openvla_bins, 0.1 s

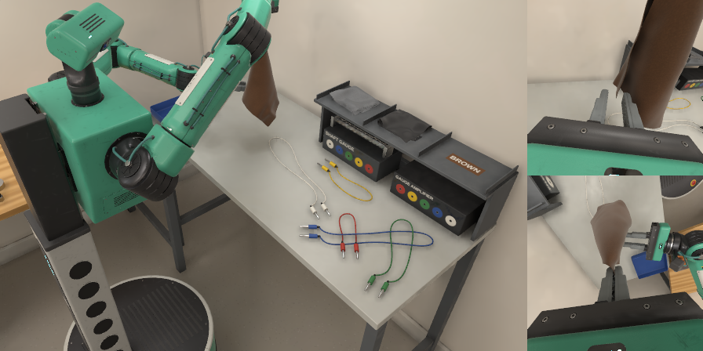R -20 -473 1502, -9 65 76, -89 28 -35, 2. L -72 -322 1649, 92 3 40, 30 60 -74, 23. Base. Camera 1891, 0 -77 -64

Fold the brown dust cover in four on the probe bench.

128 128 128 128 128 128 1 134 128 130 128 128 128 53 128 128 128
